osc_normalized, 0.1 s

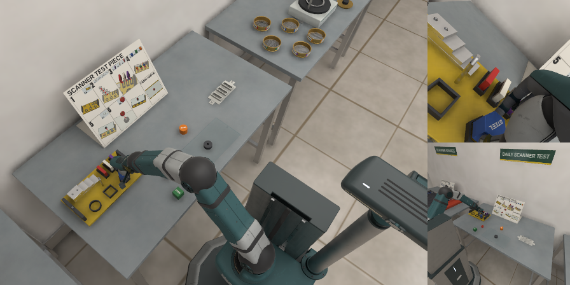R 79 -615 60, 0 0 -100, 1 -100 0, 16, tips 15 25 124, 15 68 125, 7 44 63. Base. Camera 375 16 1301, -44 -30 -85, -61 79 5

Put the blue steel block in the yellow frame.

[0.001, 0.000, -0.005, 0.000, 0.000, 0.000, 0.97, 0.000, 0.000, 0.000, 0.000, 0.000, 0.000, 0.000, 0.000, 0.000, 0.000, 0.000, 0.000]
